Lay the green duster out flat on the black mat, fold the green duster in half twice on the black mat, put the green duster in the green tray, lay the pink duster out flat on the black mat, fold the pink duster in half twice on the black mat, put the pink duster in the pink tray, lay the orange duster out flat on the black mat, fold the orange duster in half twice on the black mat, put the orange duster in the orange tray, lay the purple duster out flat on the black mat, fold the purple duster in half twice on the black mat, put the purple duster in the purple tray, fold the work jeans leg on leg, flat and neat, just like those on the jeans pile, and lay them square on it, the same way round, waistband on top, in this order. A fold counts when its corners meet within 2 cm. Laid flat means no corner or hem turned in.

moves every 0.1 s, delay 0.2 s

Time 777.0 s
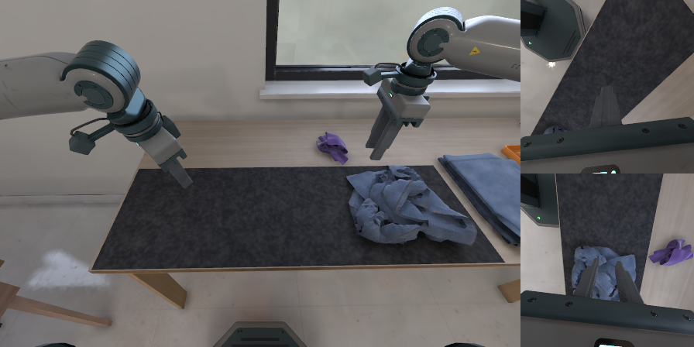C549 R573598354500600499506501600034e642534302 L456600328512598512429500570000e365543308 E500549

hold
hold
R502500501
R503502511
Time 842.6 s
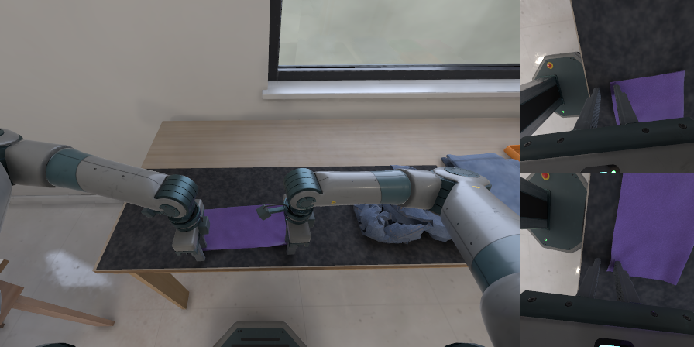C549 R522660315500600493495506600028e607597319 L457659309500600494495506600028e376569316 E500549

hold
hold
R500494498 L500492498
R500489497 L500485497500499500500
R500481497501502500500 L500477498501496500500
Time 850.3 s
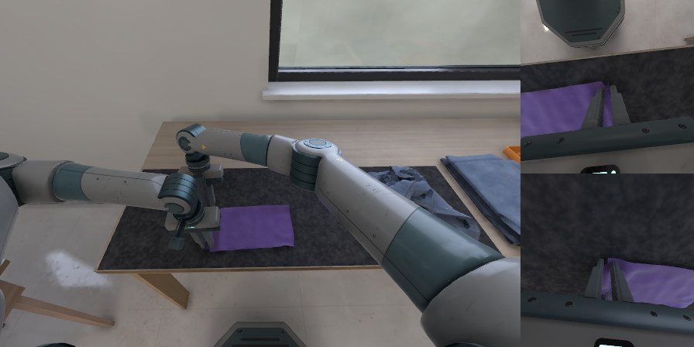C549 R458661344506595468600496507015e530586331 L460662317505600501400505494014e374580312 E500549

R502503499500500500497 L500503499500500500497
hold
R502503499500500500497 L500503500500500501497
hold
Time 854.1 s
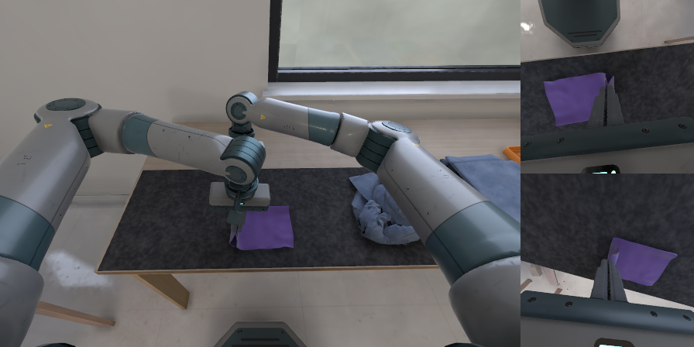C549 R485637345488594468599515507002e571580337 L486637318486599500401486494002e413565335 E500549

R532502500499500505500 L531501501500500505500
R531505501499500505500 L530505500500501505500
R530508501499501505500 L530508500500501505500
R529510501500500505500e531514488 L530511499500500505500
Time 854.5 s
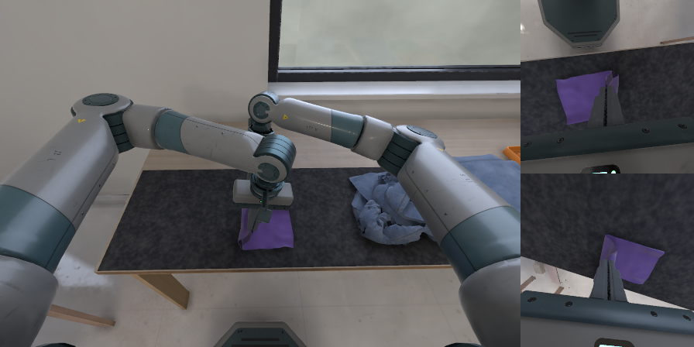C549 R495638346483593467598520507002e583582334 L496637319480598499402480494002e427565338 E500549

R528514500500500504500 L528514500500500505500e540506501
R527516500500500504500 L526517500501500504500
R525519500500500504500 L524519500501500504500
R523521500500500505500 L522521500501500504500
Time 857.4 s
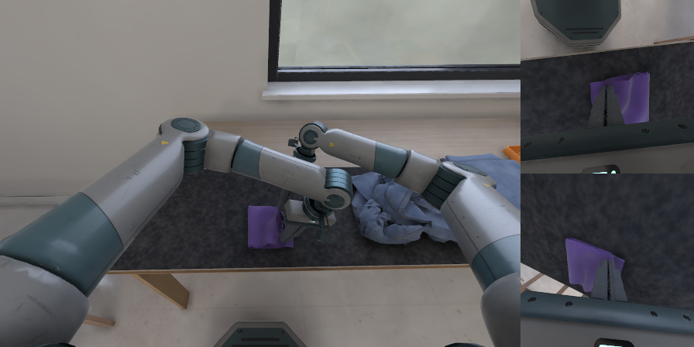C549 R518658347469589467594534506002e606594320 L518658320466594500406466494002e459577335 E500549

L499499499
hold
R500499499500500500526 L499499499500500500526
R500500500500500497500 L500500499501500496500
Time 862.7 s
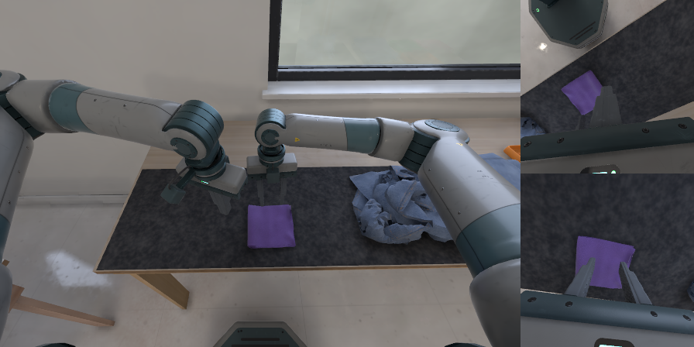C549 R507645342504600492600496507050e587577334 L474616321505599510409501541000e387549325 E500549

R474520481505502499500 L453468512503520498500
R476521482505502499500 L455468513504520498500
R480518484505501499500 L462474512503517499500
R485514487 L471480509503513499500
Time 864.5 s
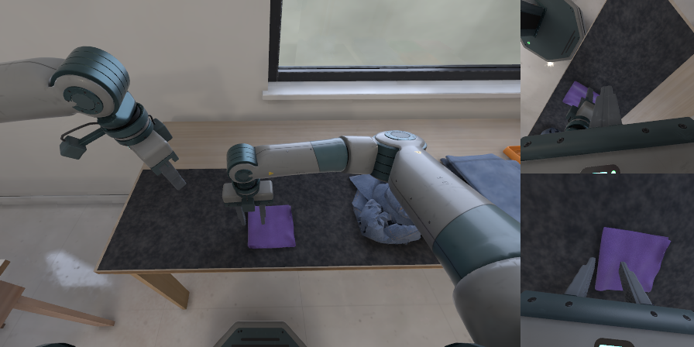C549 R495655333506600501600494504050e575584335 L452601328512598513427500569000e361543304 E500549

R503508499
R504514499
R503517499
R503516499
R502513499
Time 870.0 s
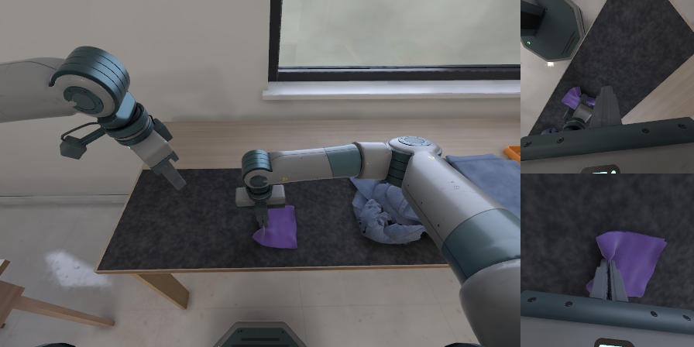C549 R504657333506600501600494504004e584584333 L452601328512598513427500569000e361543304 E500549

R526463502500500504500
R528463504500500504500
R527464505499500504500
R525464505
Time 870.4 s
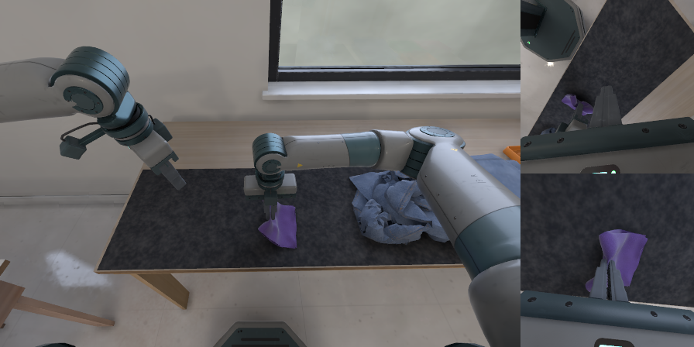C549 R511646334503600501600497503004e594578332 L452601328513598513427500569000e361543304 E500549

R523464506
R522463508e521474496
R521462511
R522462512
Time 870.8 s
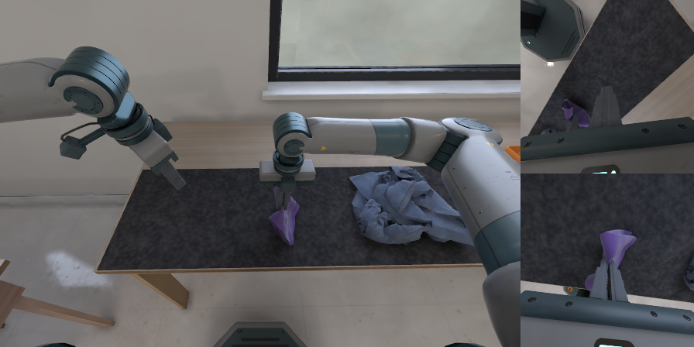C549 R518634336500600501600500503004e602571331 L452601328512598513427500569000e361543304 E500549

R522463512
R522463512
R522464512
R522463513
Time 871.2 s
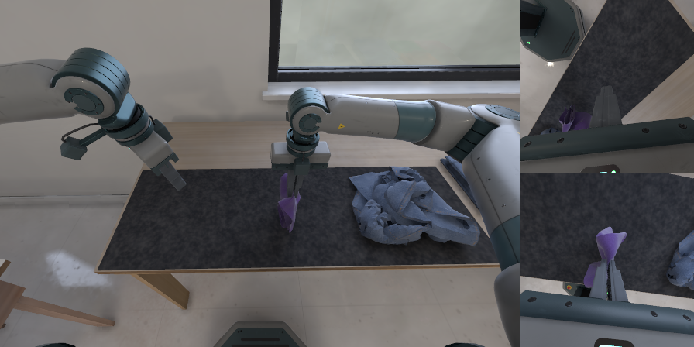C549 R525623340500600500600500503004e608563329 L452602328512598513427500569000e361543304 E500549

R522463513
R521463513
R521463514
R521464516e514471492
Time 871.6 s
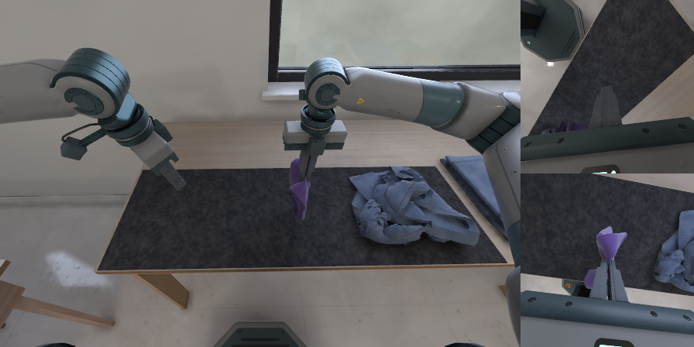C549 R532612345500600500600500503004e613556327 L452602328512598513427500569000e361543304 E500549

R522465517
R523466518e513467490
R523466518
R522466517
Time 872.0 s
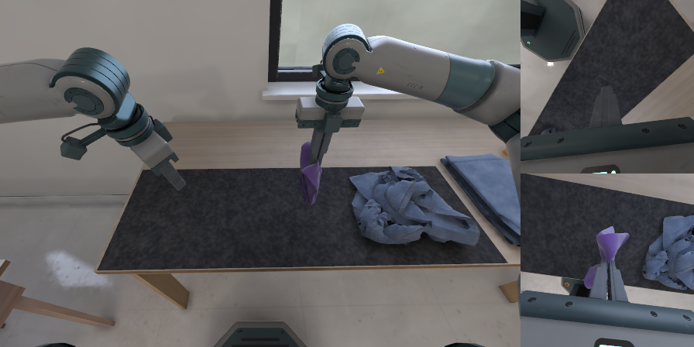C549 R538601350500600500600500503004e617547325 L452601328512598513427500569000e361543304 E500549

R519470514e508481493
R515478509
R510487505e504488496
R505494502
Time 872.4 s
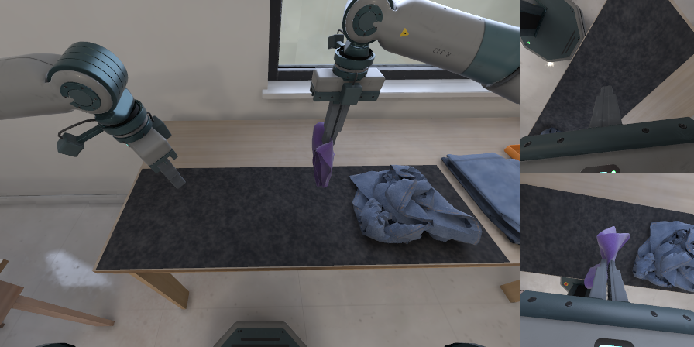C549 R545590355500600500600500503004e620539322 L452600328512598513427500569000e361542304 E500549

hold
hold
hold
hold
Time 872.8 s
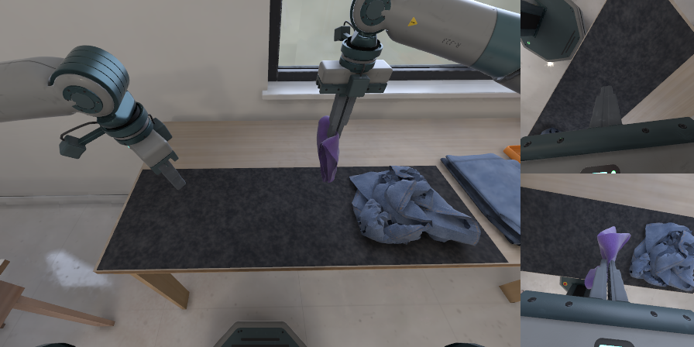C549 R546588357500600500600500503004e621537321 L452601328512598513427500569000e361543304 E500549

hold
hold
hold
B500498500
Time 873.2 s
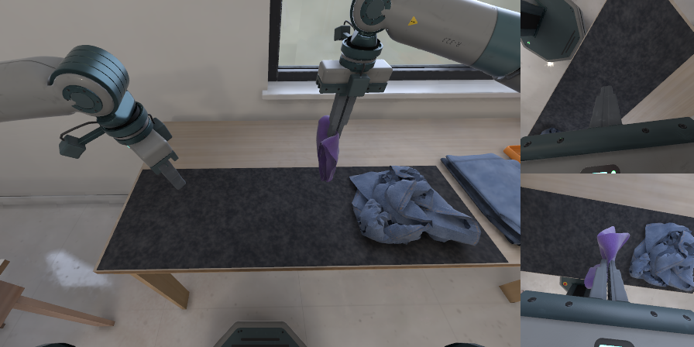C549 R546588357500600500600500503004e621537321 L452601328512598513427500569000e361543304 E500549

B501494500
B502489500
B502484500
B503479500
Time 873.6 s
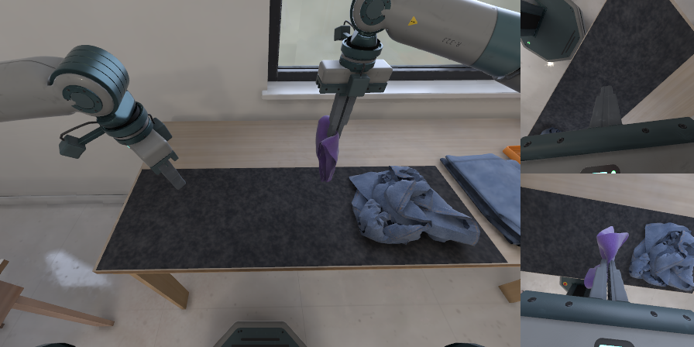C549 R547588357500600500600500503004e622537322 L452601328513598513427500569000e363543304 E500549

B504475500
B504472501
B504468501
B505463500
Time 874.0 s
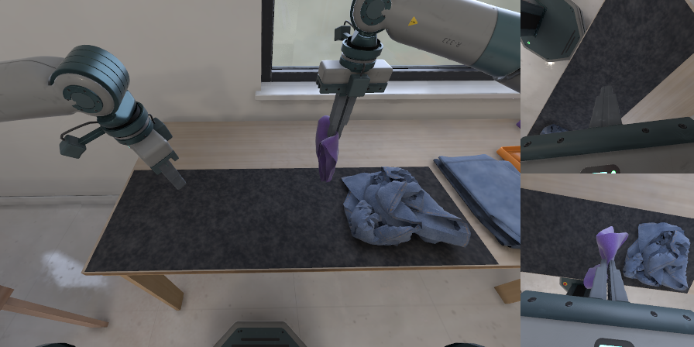C549 R547588357500600500600500503004e622537322 L452601328512598513427500569000e363543304 E500549

B506459500
B507456500
R502500499500501501500 B507452500
R501499499 B507448500
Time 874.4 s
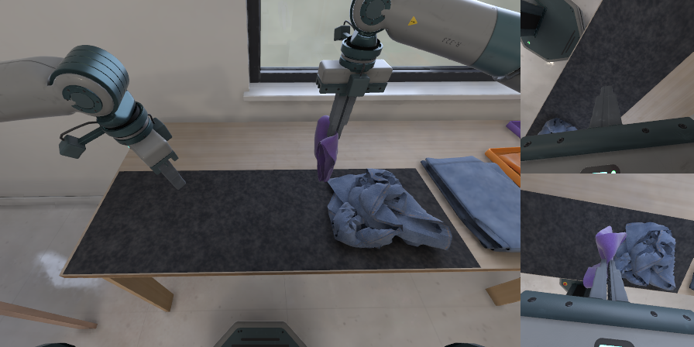C549 R547588357500600500600500503004e624537322 L452601328513598513427500569000e364543305 E500549

B508445501
B508443501
B509440500
B509437500
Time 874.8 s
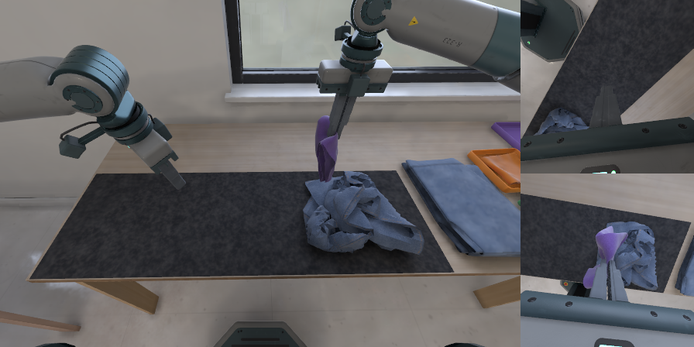C549 R546588357500600500600500502004e624537322 L452601328513598513427500569000e364543304 E500549

B509435501
B509433501
B510431500
B511429500
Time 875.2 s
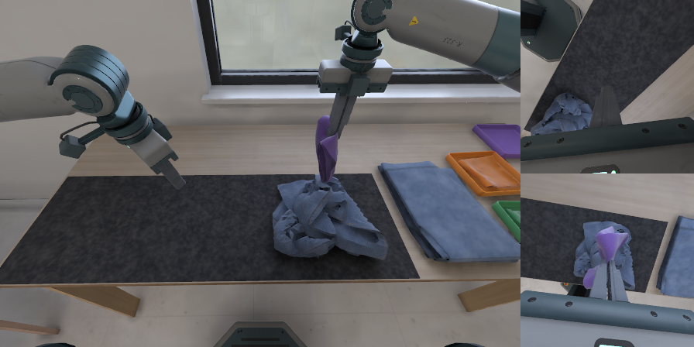C549 R546588357500600500600500502004e625537322 L452601328512598513427500569000e365543304 E500549

B511428500
B510427501
B510426501
B511425501
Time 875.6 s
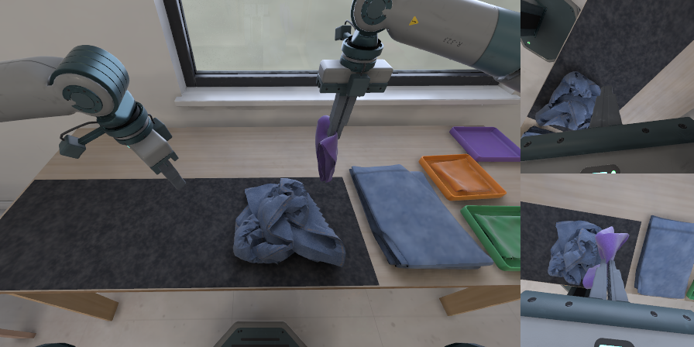C549 R546588357500600500600500502004e625537322 L452601328512598513427500569000e365543304 E500549

B511425500
B511425500
B511425500
B511426501
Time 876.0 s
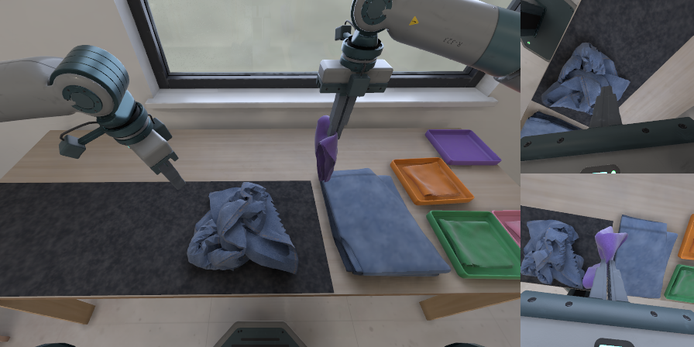C549 R546588357500600500600500502004e625537322 L452601328512598513427500569000e365543305 E500549

B510427501
B510428501
B510429500
B510431500
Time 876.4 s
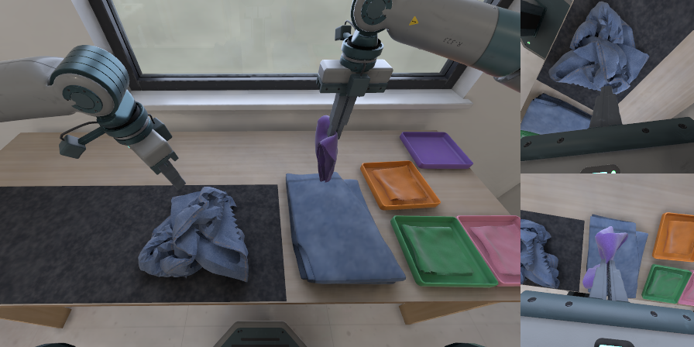C549 R546588357500600500600500502004e625537322 L452601328512598513427500569000e365543304 E500549

B510432500
B510434501
B509437501
B508440500
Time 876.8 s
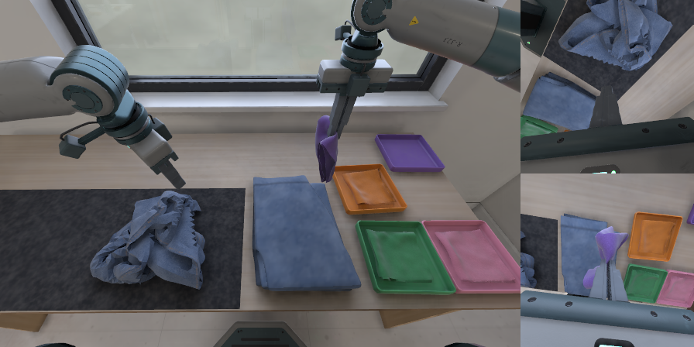C549 R546588357500600500600500502004e624537322 L452601328512598513427500569000e364543304 E500549

B508442500
B508445501
B508449501
B507452500
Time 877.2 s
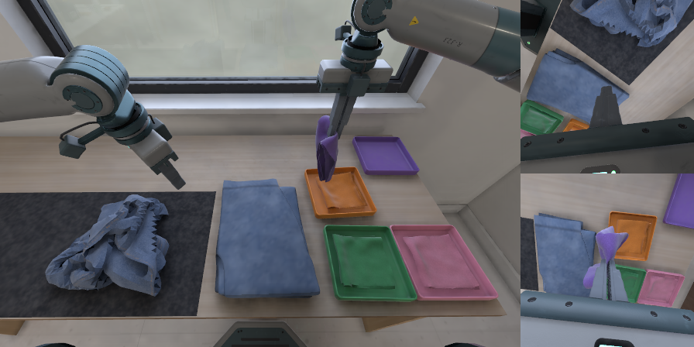C549 R546588357499600500600501502004e624537322 L452601328512598513427500569000e364543304 E500549

B506455500
B506459500
B506463500
R499499499 B505467500
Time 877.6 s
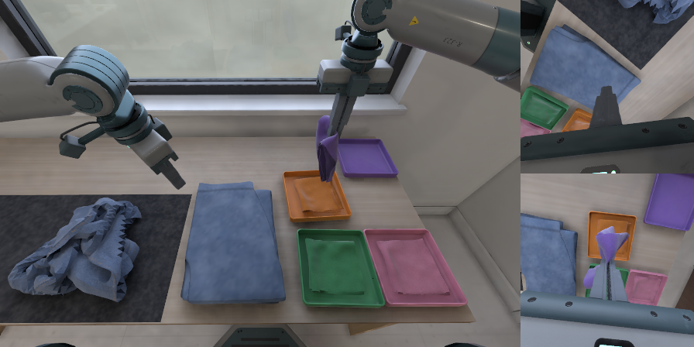C549 R546588357499600500600501502004e623537321 L452601328512598513427500569000e363543304 E500549

B504471501
B503475501
B503479500
B502484500
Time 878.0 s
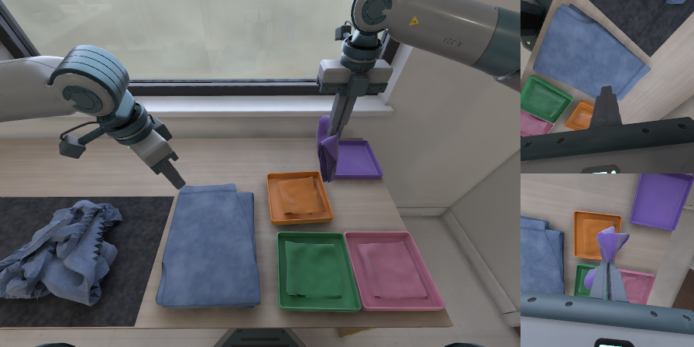C549 R546588357499600500600501502004e622537321 L452601328512598513427500569000e362543304 E500549

B502488500
B501493500
hold
hold
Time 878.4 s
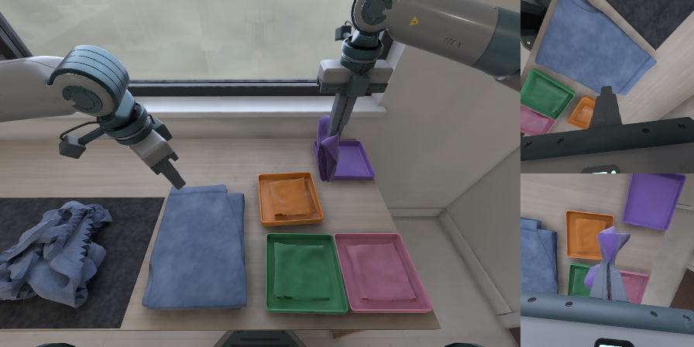C549 R546588357499600500600501502004e621537321 L452601328512598513427500569000e361543304 E500549

hold
hold
hold
hold
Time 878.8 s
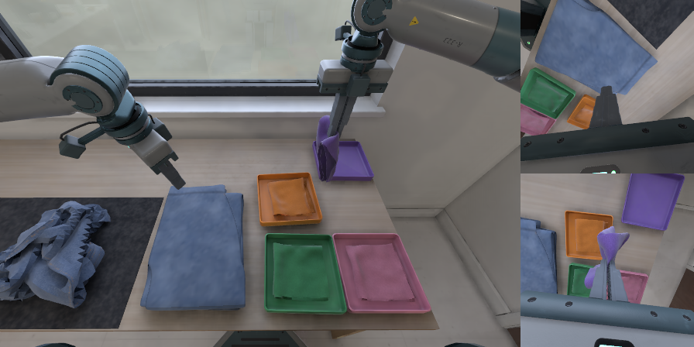C549 R547588357500600500600500502004e621537321 L452601328512598513427500569000e361543304 E500549

hold
hold
R508500502
R518500506
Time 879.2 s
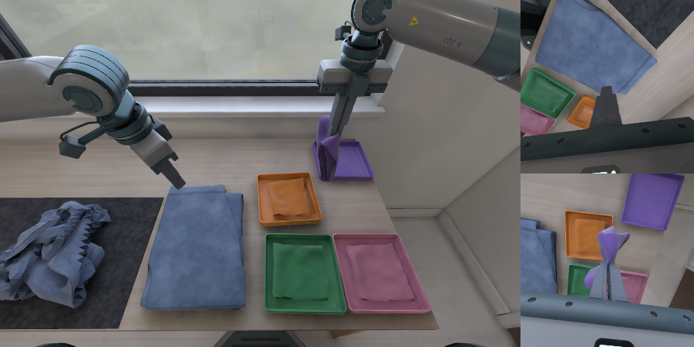C549 R546588357500600500600500502004e621537321 L452601328512598513427500569000e361543304 E500549

R530501512
R538502516
R542504519500501500500
R542506520
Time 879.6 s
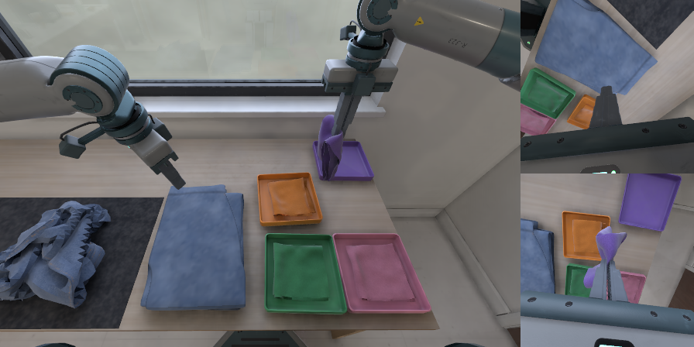C549 R552588359499600500600501502004e625539319 L452601328512598513427500569000e361543304 E500549

R542508521
R541510521501501500500
R541512523
R540512524501501500500
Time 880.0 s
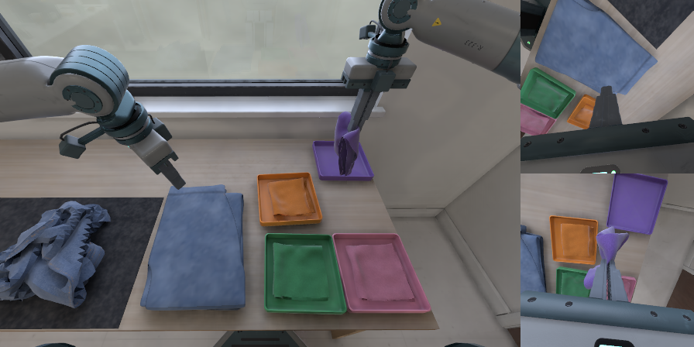C549 R565591366499600500600501501004e630541315 L452601328512598513427500569000e361543304 E500549

R540513524
R539513524
R538514524501501499500
R538514524
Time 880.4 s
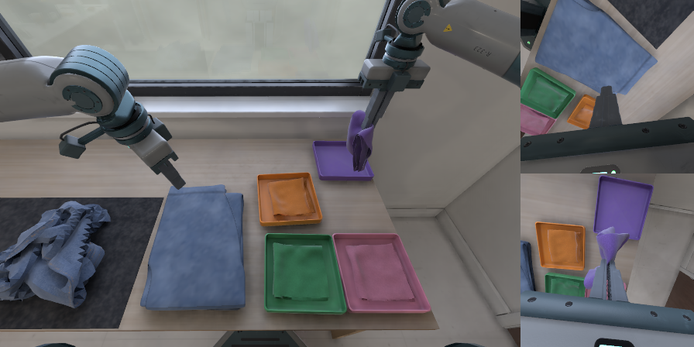C549 R578595374499600500600501501004e633544312 L452601328512598513427500569000e361543304 E500549

R538514524
R537514525
R536515526
R535515527
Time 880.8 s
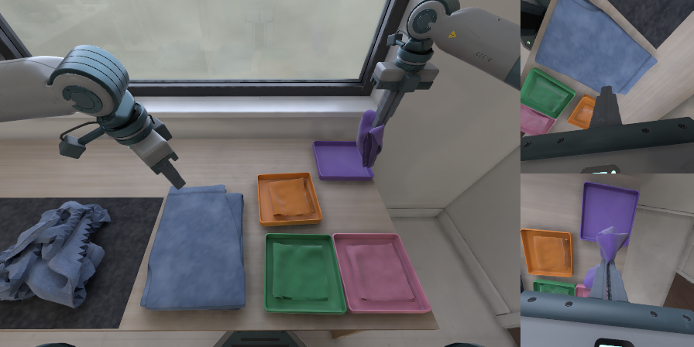C549 R590600382499600500600501500004e634546311 L452601328512598513427500569000e361543304 E500549

R533516528
R532517529
R531520529501501500500
R531521528
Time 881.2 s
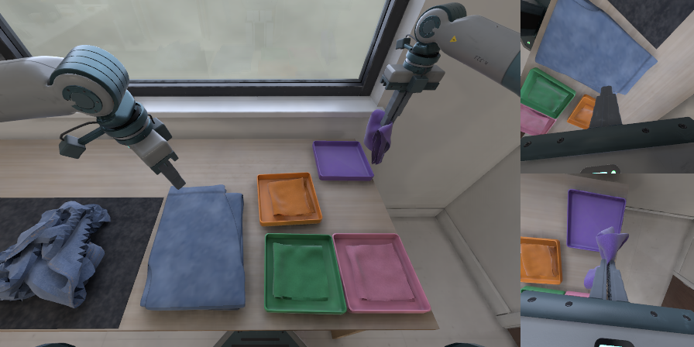C549 R600605391499600500600501500004e632548314 L452601328512598513427500569000e361543304 E500549

R530524527
R529526526
R525531524
R521536521
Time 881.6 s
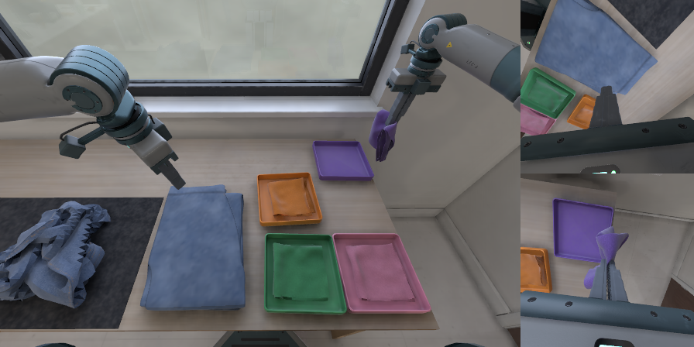C549 R610612400499600500600501499004e627551318 L452601328512598513427500569000e361543304 E500549

R513540515
R506542509
R501535504
R498527501
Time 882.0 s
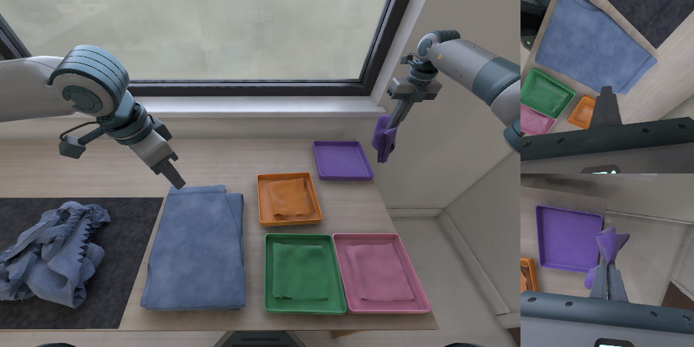C549 R617624407499600500600501499004e621557322 L452601328512598513427500569000e361543304 E500549

R498515499
R498507498500500500500
hold
hold
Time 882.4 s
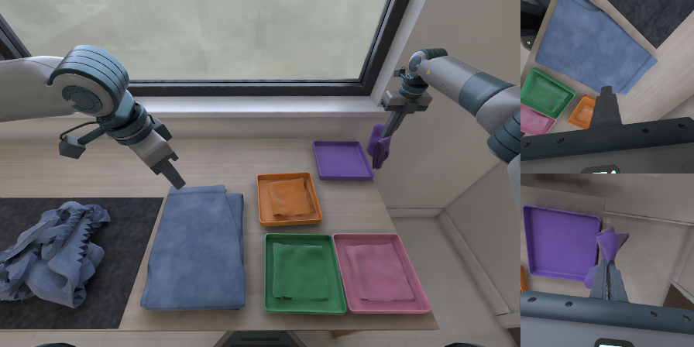C549 R616632408499600501600501499004e621560322 L452601327512598513427500569000e361543304 E500549

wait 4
R499498498
hold
hold
hold
R495499499
